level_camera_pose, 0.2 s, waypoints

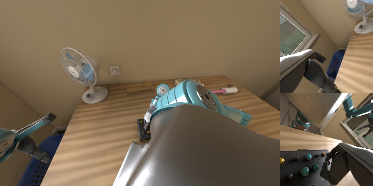R 55 503 277, -5 100 -5, -69 -6 -72, 1, tips 18 34 106, 18 56 108, 7 45 63. L -335 336 100, 0 100 0, 93 0 -38, 96, tips 15 12 123, 21 -106 124, 4 -106 125. Base. Head -68 42. Camera 562, 0 67 75, 100 0 0
R514626319495600495431494428001t500500500i500500500m500500500 L416584275500600500593500462096t500500500i500500500m500500500 B500500500 E500500

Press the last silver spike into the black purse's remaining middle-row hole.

R513627320495600495431494428000t500505498i501495497 E501500
